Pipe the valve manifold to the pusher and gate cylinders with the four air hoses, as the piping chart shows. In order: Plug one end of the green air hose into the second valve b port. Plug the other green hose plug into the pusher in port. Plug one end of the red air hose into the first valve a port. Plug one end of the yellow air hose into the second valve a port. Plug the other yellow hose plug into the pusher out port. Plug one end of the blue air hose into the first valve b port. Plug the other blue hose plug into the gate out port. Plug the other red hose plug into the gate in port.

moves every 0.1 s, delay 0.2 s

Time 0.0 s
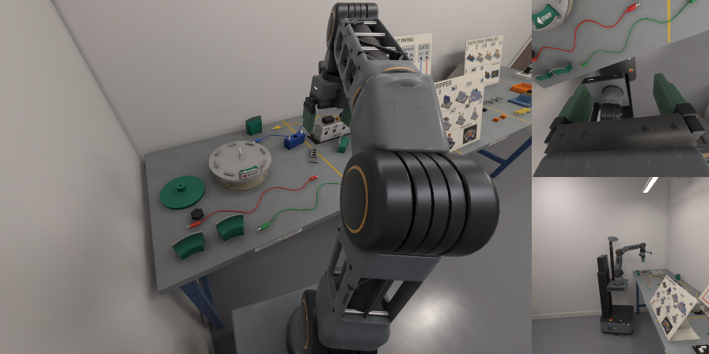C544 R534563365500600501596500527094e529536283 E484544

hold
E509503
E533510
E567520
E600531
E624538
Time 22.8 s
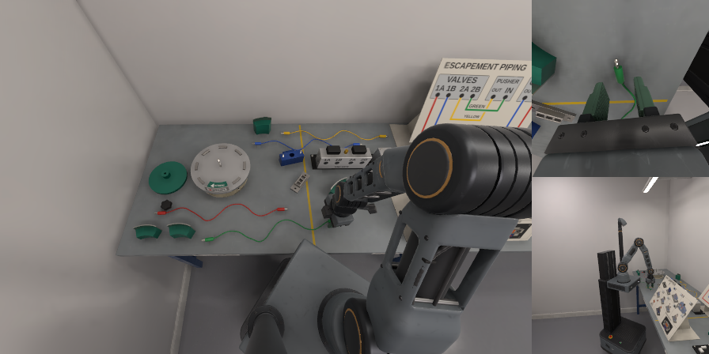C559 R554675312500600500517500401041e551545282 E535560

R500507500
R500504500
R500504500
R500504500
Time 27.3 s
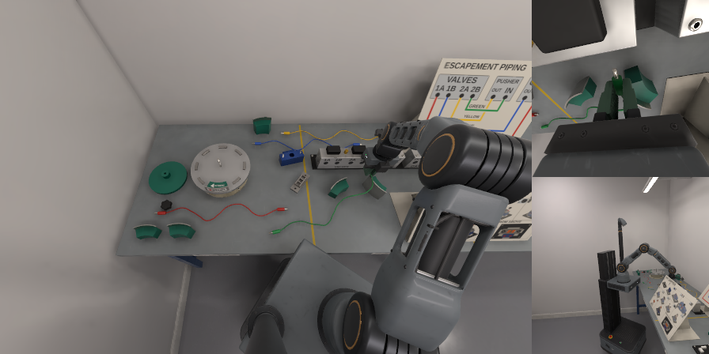C559 R593662355500600500600500501012e569559294 E535560

R500514502
R499513502
R500509502
R500503502
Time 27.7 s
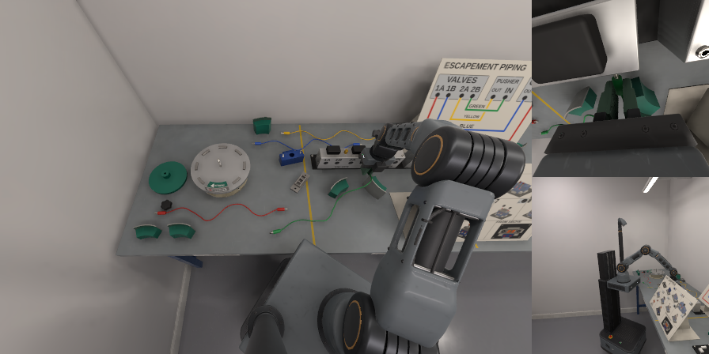C559 R593668358499600500600501501012e570564297 E535560

R500500504
R500500506
R500500507
R500500508
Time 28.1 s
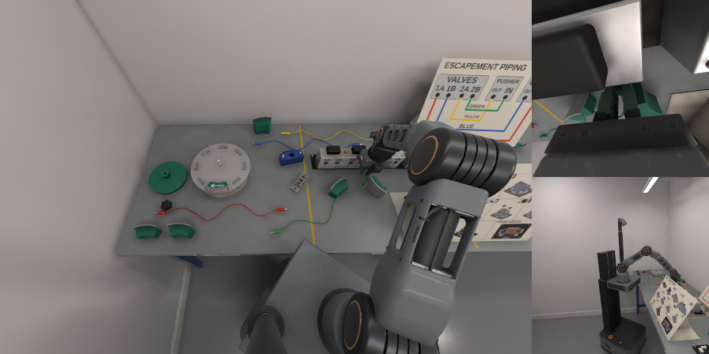C559 R593670359499600501600501501012e570566298 E535560

hold
R500501504
hold
hold
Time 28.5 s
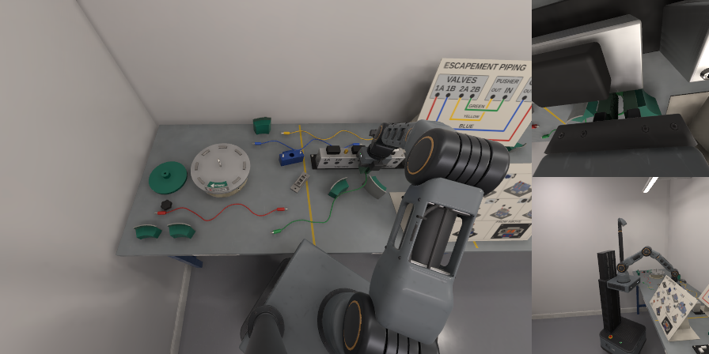C559 R593670361499600500600501501012e570567299 E535560

R500500507
R500500510
R500501512
R500501514
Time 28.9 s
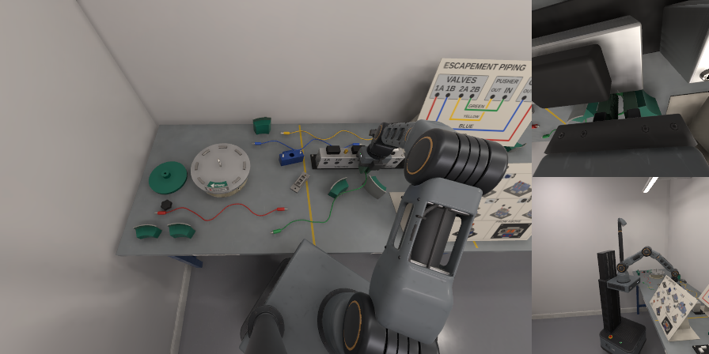C559 R593670362499600499600501501012e570567300 E535560

hold
hold
R500500506
R500500502
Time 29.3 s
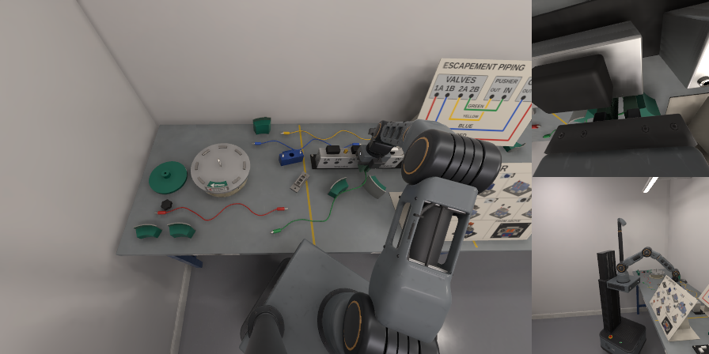C559 R593670364499600499600501501012e570569302 E535560

R500500500
R500500499
R500500499
hold
